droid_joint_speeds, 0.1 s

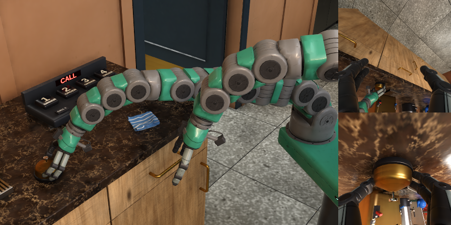R joints -1 26 0 1 0 20 -90, 1020 -203 31, 64 1 -77, -1 100 0, 74, tips 0 -50 146, 12 44 147, -12 39 147. L joints -31 6 15 19 -29 20 -90, 679 61 151, 35 -15 -93, 39 92 0, 112, tips 0 65 146, 12 -64 147, -12 -64 147. Camera 991 961 907, -26 -81 -53, -95 31 -1

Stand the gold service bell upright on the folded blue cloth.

[0.02, -0.08, 0.00, 0.08, 0.03, 0.06, -0.02, 0.53, 0.000, 0.000, 0.000, 0.000, 0.000, 0.000, 0.000, 0.000, 0.000, 0.00, 0.00, 0.00, 0.00, 0.00, 0.00, 0.00, 0.11, 0.000, 0.000, 0.000, 0.000, 0.000, 0.000, 0.000, 0.000, 0.000]
